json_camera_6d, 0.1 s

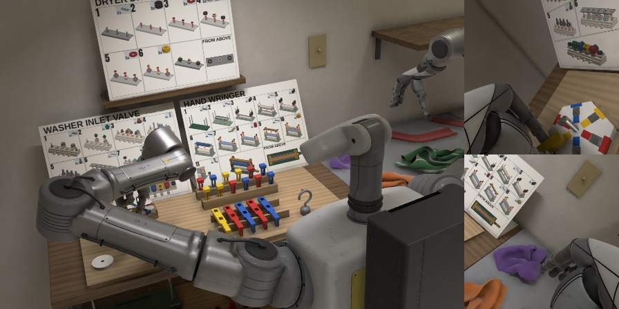R 528 -139 1563, 8 90 42, -46 -34 82, 104, tips 9 -10 133, 25 112 135, 7 113 135, -11 113 131. L -267 156 1405, 4 92 38, 99 3 -16, 3, tips 16 -38 134, 18 -66 135, 7 -49 67, -11 -46 60. Base. Camera 826, -8 -90 -42
{"right": {"position": [0.528, -0.139, 1.563], "rotation": [-0.885, 0.256, -0.388, -0.458, -0.342, 0.820], "gripper": 0.104, "thumb": [0.009, -0.010, 0.133], "index": [0.025, 0.112, 0.135], "middle": [0.007, 0.113, 0.135], "ring": [-0.011, 0.113, 0.131]}, "left": {"position": [-0.267, 0.156, 1.405], "rotation": [0.161, -0.383, 0.910, 0.986, 0.029, -0.162], "gripper": 0.003, "thumb": [0.016, -0.038, 0.134], "index": [0.018, -0.066, 0.135], "middle": [0.007, -0.049, 0.067], "ring": [-0.011, -0.046, 0.060]}, "base": [0.000, 0.000, 0.000]}

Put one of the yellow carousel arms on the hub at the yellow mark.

{"right": {"position": [0.528, -0.139, 1.564], "rotation": [-0.885, 0.256, -0.388, -0.458, -0.341, 0.821], "gripper": 0.104, "thumb": [0.009, -0.010, 0.133], "index": [0.025, 0.112, 0.135], "middle": [0.007, 0.113, 0.135], "ring": [-0.011, 0.113, 0.131]}, "left": {"position": [-0.267, 0.156, 1.405], "rotation": [0.161, -0.383, 0.910, 0.986, 0.029, -0.162], "gripper": 0.007, "thumb": [0.016, -0.036, 0.134], "index": [0.018, -0.068, 0.135], "middle": [0.007, -0.049, 0.067], "ring": [-0.011, -0.046, 0.060]}, "base": [0.000, 0.000, 0.000]}
